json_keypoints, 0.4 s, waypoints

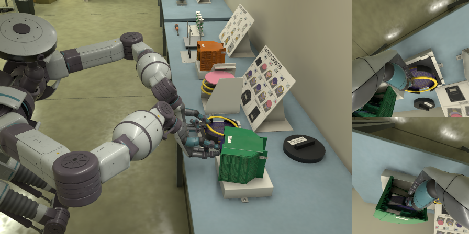R 852 -243 123, 96 -28 -6, -1 19 -98, 3, tips 21 41 153, 24 75 155, 9 54 93. L 852 -22 91, 96 0 -28, 28 21 94, 0, tips 21 -48 153, 25 -66 155, 9 -55 79. Base. Camera 625 -1220 933, 7 83 -55, 100 -8 0
{"right": {"points": [737.2, -210.2, 130.4, 852.4, -245.6, 134.2, 852.2, -241.2, 111.7], "thumb": [21.5, 41.2, 152.8], "index": [23.8, 75.0, 154.6], "middle": [8.7, 54.2, 92.5]}, "left": {"points": [737.0, -22.4, 125.4, 854.8, -19.8, 100.8, 849.3, -24.0, 82.0], "thumb": [21.1, -47.9, 152.7], "index": [24.8, -66.3, 154.9], "middle": [8.9, -55.4, 78.6]}, "base": [0.0, 0.0, 0.000]}

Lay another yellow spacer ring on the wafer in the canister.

{"right": {"points": [752.9, -214.1, 133.5, 868.2, -248.6, 134.8, 867.9, -244.7, 115.2], "thumb": [21.5, 45.2, 152.8], "index": [23.8, 71.0, 154.6], "middle": [8.7, 53.9, 92.0]}, "left": {"points": [737.8, -22.3, 115.9, 855.1, -19.8, 88.9, 849.0, -24.1, 69.9], "thumb": [21.0, -45.9, 153.0], "index": [24.9, -68.4, 155.2]}, "base": [-0.2, -0.2, 0.000]}
